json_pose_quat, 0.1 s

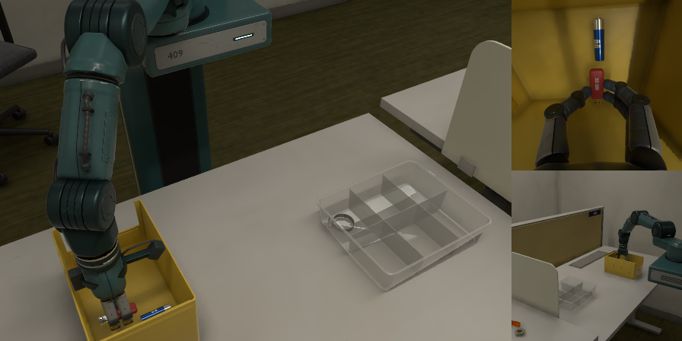R 519 -320 52, 0 0 -100, 100 -2 0, 13, tips 0 -14 122, 10 14 123, -10 14 123. Camera 1018 -355 707, -67 38 -64, 50 87 -1
{"arm": {"position": [0.519, -0.320, 0.052], "rotation": [0.001, 0.713, 0.701, 0.000], "gripper": 0.013, "thumb": [0.000, -0.014, 0.122], "index": [0.010, 0.014, 0.123], "middle": [-0.010, 0.014, 0.123]}}

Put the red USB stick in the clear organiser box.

{"arm": {"position": [0.520, -0.319, 0.099], "rotation": [-0.001, 0.713, 0.701, -0.001], "gripper": 0.000, "thumb": [0.000, -0.003, 0.117], "index": [0.010, 0.007, 0.120], "middle": [-0.010, 0.005, 0.120]}}
